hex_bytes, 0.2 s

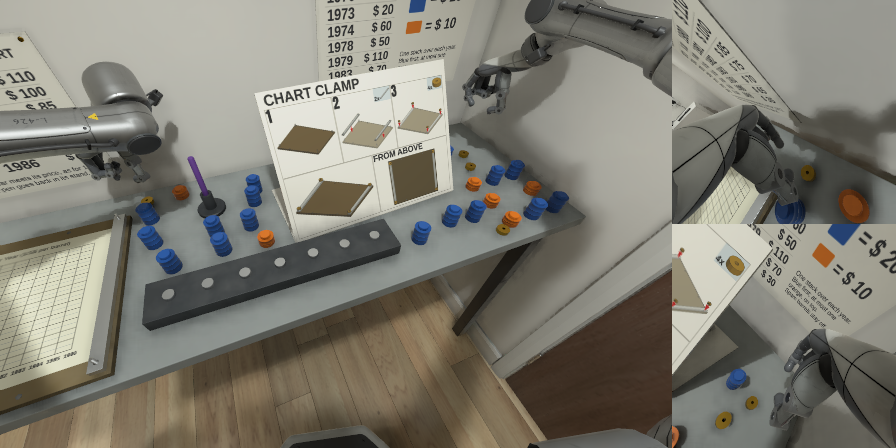R 366 351 718, 0 100 -1, -59 0 80, 22, tips 15 24 122, 17 77 124, 7 47 80, -11 43 71. L -465 415 513, 0 100 0, 99 0 -15, 21, tips 15 -25 122, 17 -77 124, 6 -47 80, -11 -44 71. Base. Camera 1274, 0 74 67, 100 0 0

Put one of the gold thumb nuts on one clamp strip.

8068019F1800800800C9B800800800800800800800800800800800800800800800800800800CC0800800800800800800800800800800800800800800800
